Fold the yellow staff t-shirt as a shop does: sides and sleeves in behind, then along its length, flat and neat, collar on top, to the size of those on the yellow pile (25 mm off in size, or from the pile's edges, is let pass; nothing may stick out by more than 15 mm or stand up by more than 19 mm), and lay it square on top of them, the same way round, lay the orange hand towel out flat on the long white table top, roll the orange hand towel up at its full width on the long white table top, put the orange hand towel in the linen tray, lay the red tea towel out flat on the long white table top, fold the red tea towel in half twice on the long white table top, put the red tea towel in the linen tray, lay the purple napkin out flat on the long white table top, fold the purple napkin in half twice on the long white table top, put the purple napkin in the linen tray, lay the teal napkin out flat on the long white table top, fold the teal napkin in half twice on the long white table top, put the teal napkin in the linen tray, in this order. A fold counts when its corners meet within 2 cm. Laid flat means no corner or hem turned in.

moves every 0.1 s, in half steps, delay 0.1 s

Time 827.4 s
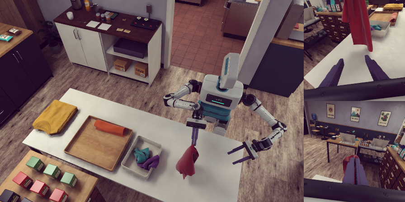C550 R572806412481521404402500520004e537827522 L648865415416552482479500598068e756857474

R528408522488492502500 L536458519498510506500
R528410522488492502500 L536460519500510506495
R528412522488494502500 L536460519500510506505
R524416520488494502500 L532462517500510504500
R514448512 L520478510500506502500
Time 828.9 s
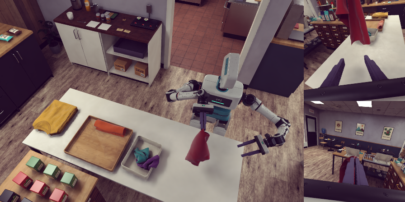C550 R581777418488508401401500512004e541817522 L660851421412547490489500599063e761854478

hold
hold
hold
hold
hold
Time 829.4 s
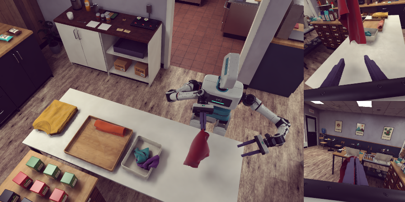C550 R581777418488508401401500512004e541817522 L660851421412547490489500599063e761854478

hold
hold
hold
hold
hold
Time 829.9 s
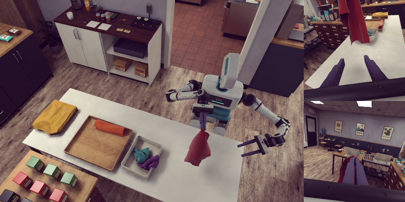C550 R580777418488508401401500512004e541817522 L660851421412547490489500599063e761854478

hold
hold
hold
hold
hold
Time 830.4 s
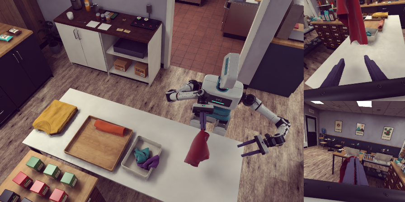C550 R580777418488508401401500512004e541817522 L660851421412547490489500599063e761854478

hold
hold
hold
hold
hold
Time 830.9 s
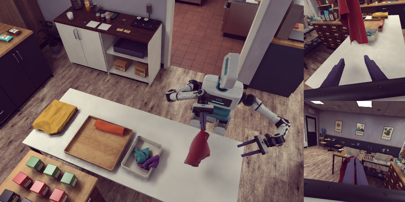C550 R581777418488508401401500512004e541817522 L660851421412547490489500599063e761854478

hold
hold
hold
hold
hold
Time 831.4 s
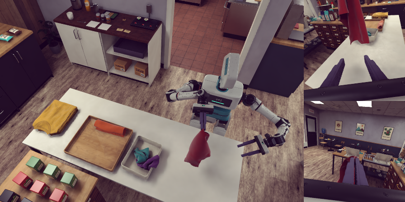C550 R581777418488508401401500512004e541817522 L660851421412547490489500599063e761854478

hold
hold
hold
hold
hold
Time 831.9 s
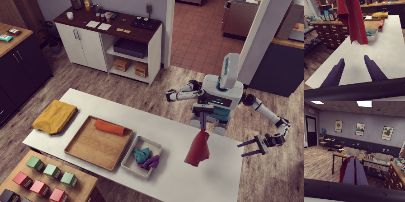C550 R581777418488508401401500512004e541817522 L660851421412547490489500599063e761854478

hold
hold
hold
hold
hold
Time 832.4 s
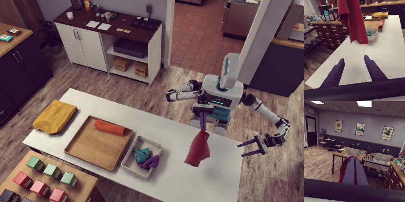C550 R581777418488508401401500512004e541817522 L660851421412547490489500599063e761854478

hold
hold
hold
hold
hold
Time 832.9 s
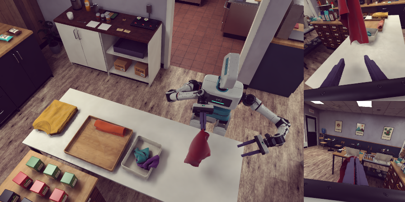C550 R581777418488508401401500512004e541817522 L660851421412547490489500599063e761854478

hold
hold
hold
hold
hold
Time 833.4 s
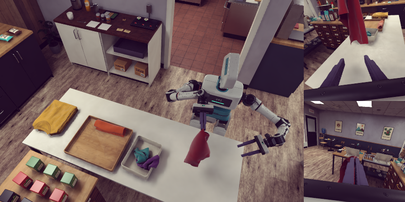C550 R581777418488508401401500512004e541817522 L660851421412547490489500599063e761854478

hold
hold
hold
hold
hold
L472522492498500510503
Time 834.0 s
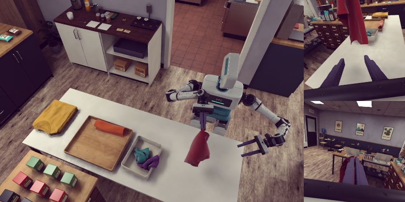C550 R581777418488508401401500512004e541817522 L660851421412547490489500599063e761854478

L444544487496498520500
L432554485496498524500
L434552483496498524496e478548496
L434552483498500524500e470552495
L434552485498500524492
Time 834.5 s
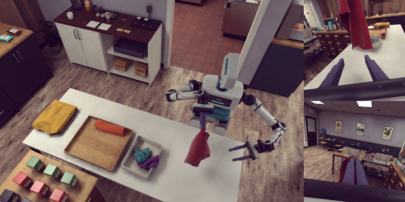C550 R581777418488508401401500512004e541816522 L643865417404527489488501599066e755866477

L434554483496498524500
L436552483496498524500
L436552483496498524500
L442548485496498522500
L464530493498498512500
